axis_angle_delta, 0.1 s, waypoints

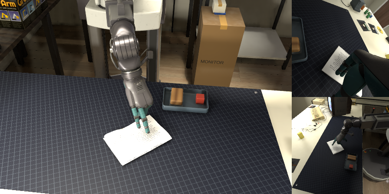R 623 192 64, -21 -16 -96, 75 60 -26, 50, tips 8 -9 122, 21 52 120, 4 58 123, -17 141 92, -36 116 86. Camera 1291 281 725, -74 -8 -67, -11 99 0

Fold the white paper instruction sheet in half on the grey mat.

position: -0.3 -0.4 0.9; rotation: 0.79 0.32 -0.53 0.1; gripper: 5.4; thumb: 0.6 1.9 0.0; index: 0.0 3.0 0.3; middle: 0.0 2.2 0.0; ring: 0.4 -4.6 2.7; little: 0.6 -2.0 1.5
